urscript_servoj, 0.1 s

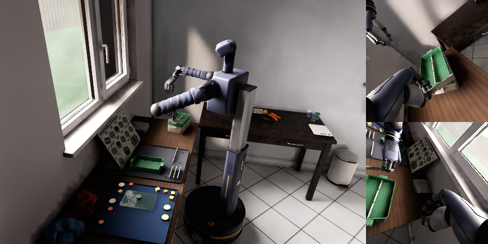R joints 72 23 -58 44 93 -77 -64, 681 -165 289, 0 0 -100, 22 98 0, 14, tips 15 32 125, 21 61 125, 4 61 126, -12 62 122, -28 63 109. L joints 60 39 -91 104 52 -38 16, 473 37 153, 1 -5 -100, -52 85 -5, 0, tips 16 -42 122, 23 -56 125, 6 -56 124, -10 -43 57, -21 -39 53. Torso joints 854. Base. Camera -734 1555 1119, 53 -72 -45, -79 -61 5
servoj([1.2574, 0.3963, -1.0069, 0.7704, 1.6312, -1.3491, -1.1201]) # right
rq_move(219) # right
set_thumb([0.015, 0.032, 0.125]) # right
set_index([0.021, 0.061, 0.125]) # right
set_middle([0.004, 0.061, 0.126]) # right
set_ring([-0.012, 0.062, 0.122]) # right
set_little([-0.028, 0.063, 0.109]) # right
servoj([1.0485, 0.6800, -1.5880, 1.8217, 0.9108, -0.6619, 0.2851]) # left
rq_move(255) # left
set_thumb([0.016, -0.042, 0.122]) # left
set_index([0.023, -0.056, 0.125]) # left
set_middle([0.006, -0.056, 0.124]) # left
set_ring([-0.010, -0.043, 0.057]) # left
set_little([-0.021, -0.039, 0.053]) # left
set_torso([0.854])
set_base([0.000, 0.000, 0.0000])

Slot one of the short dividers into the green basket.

servoj([1.2588, 0.3972, -1.0063, 0.7718, 1.6322, -1.3514, -1.1186]) # right
rq_move(220) # right
set_thumb([0.015, 0.033, 0.124]) # right
set_ring([-0.012, 0.061, 0.122]) # right
servoj([1.1489, 0.5226, -1.6556, 1.6358, 1.1754, -0.6018, 0.0224]) # left
set_thumb([0.017, -0.054, 0.117]) # left
set_index([0.022, -0.049, 0.122]) # left
set_middle([0.005, -0.050, 0.121]) # left
set_ring([-0.011, -0.042, 0.056]) # left
set_little([-0.020, -0.039, 0.054]) # left
set_torso([0.853])
set_base([0.000, 0.000, -0.0001])
